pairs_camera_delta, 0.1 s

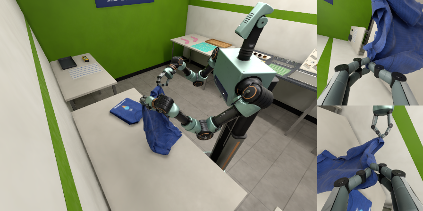R 9 -148 1053, -57 80 -19, -65 -58 -49, 0, tips 0 -5 142, 12 7 144, -12 8 144. L -91 -16 905, -52 -4 86, 53 77 36, 0, tips 0 4 141, 12 -8 145, -12 -6 144. Base. Camera 1895, 0 -75 -67

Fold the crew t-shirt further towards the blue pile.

R: position x=-1 y=-12 z=-11 rotation rx=+0.0 ry=+0.0 rz=+0.0 thumb thumb_x=+0 thumb_y=+20 thumb_z=-12 index index_x=+0 index_y=-18 index_z=-9 middle middle_x=+0 middle_y=-17 middle_z=-8 | L: position x=-1 y=-12 z=-11 rotation rx=-0.1 ry=-0.7 rz=+0.0 thumb thumb_x=+0 thumb_y=-19 thumb_z=-12 index index_x=+0 index_y=+19 index_z=-9 middle middle_x=+0 middle_y=+17 middle_z=-8 | base forward=+0 left=+0 turn_left=+0.0
